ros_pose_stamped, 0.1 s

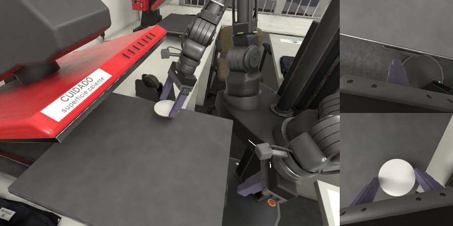R 431 -149 181, 37 -5 -93, -11 -99 1, 91. L 372 198 119, 24 -24 -94, -71 -70 0, 0. Camera 668 317 599, -35 -67 -66, -90 44 3
right_pose: {position: {x: 0.4314, y: -0.1490, z: 0.1806}, orientation: {x: 0.980, y: -0.053, z: 0.189, w: 0.014}}
right_gripper: {position: 0.0910}
left_pose: {position: {x: 0.3719, y: 0.1977, z: 0.1189}, orientation: {x: 0.909, y: -0.380, z: 0.159, w: 0.067}}
left_gripper: {position: 0.0000}

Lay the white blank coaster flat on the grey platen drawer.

right_pose: {position: {x: 0.4669, y: -0.1093, z: 0.1785}, orientation: {x: 0.975, y: -0.114, z: 0.189, w: 0.022}}
right_gripper: {position: 0.0851}
left_pose: {position: {x: 0.3720, y: 0.1979, z: 0.1188}, orientation: {x: 0.909, y: -0.380, z: 0.159, w: 0.068}}
left_gripper: {position: 0.0011}
